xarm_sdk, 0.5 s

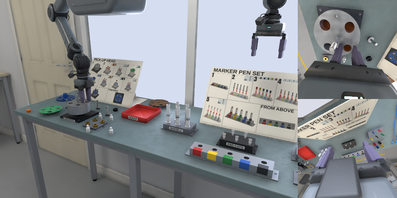R 434 -483 359, 0 0 -100, 0 -100 0, 94. L 40 303 92, 0 0 -100, 100 9 0, 31. Base. Camera -606 -776 496, 69 65 -32, 68 -74 -2
right.set_servo_cartesian([434.2, -483.4, 358.7, 180.0, 0.0, 0.0])
right.set_gripper_position(850)
left.set_servo_cartesian([39.7, 303.1, 92.1, 179.9, 0.2, 95.3])
left.set_gripper_position(278)
base.move(0.0, 0.0, 0.0)

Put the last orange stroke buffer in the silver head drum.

right.set_servo_cartesian([434.2, -483.4, 358.8, 180.0, 0.0, 0.0])
left.set_servo_cartesian([39.8, 303.3, 113.7, 179.9, 0.3, 95.3])
left.set_gripper_position(326)
base.move(-0.2, 0.1, 0.0)
